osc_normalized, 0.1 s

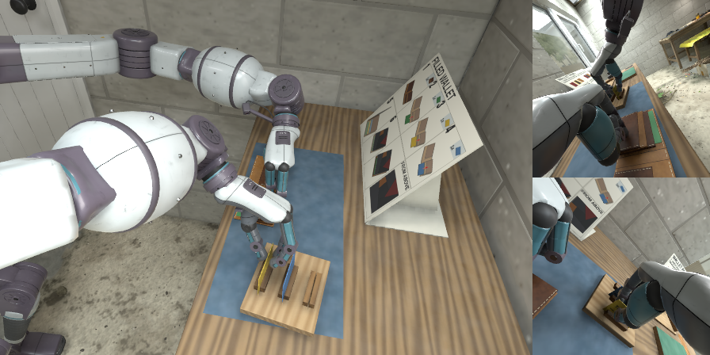R 850 -39 65, 12 -31 -94, 94 -26 20, 8, tips 22 44 154, 30 72 155, 6 72 155. L 859 144 31, -3 -34 -94, -2 94 -34, 0, tips 30 -54 100, 28 -49 149, 8 -54 94. Base. Camera 817 -443 632, 3 74 -67, 100 1 5

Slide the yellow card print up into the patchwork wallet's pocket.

[0.000, 0.000, 0.000, 0.000, 0.000, 0.000, 1.00, -0.003, 0.010, 0.000, 0.000, -0.011, 0.001, 0.000, -0.009, 0.001, 0.000, 0.000, 0.000, 0.000, 0.000, 0.000, 1.00, 0.000, 0.000, 0.000, 0.000, 0.000, 0.000, 0.000, 0.000, 0.000, 0.000, 0.000, 0.000]
